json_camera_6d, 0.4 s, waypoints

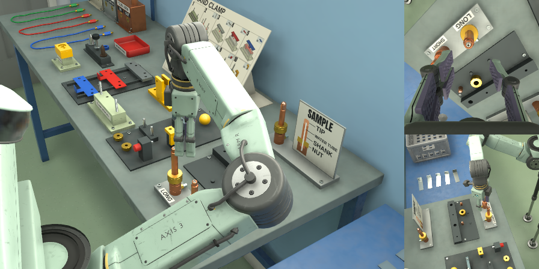R -35 16 1037, -2 82 57, 11 -57 82, 52. Base. Camera 1633, 1 -82 -57
{"arm": {"position": [-0.035, 0.016, 1.037], "rotation": [-0.994, -0.076, 0.080, 0.109, -0.566, 0.817], "gripper": 0.052}, "base": [0.000, 0.000, 0.000]}

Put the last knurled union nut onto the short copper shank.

{"arm": {"position": [0.066, 0.074, 1.078], "rotation": [-0.919, 0.210, -0.334, -0.394, -0.527, 0.753], "gripper": 0.052}, "base": [0.000, 0.000, 0.000]}
